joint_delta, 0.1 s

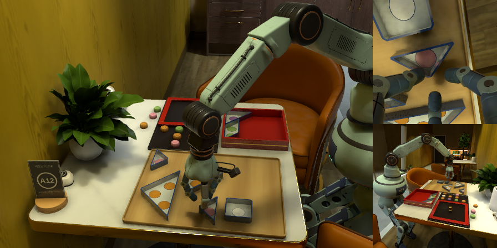R joints -46 48 73 -9 52 -2, 399 445 818, 0 0 -100, 59 81 0, 29, tips 0 -23 147, 20 11 147, -19 11 146. Torso joints 230. Base. Camera 184 1243 1538, 26 -82 -50, -96 -29 -2

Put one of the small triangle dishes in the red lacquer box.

R501526490498484507501t500500500i500500500m500501500 B500500500
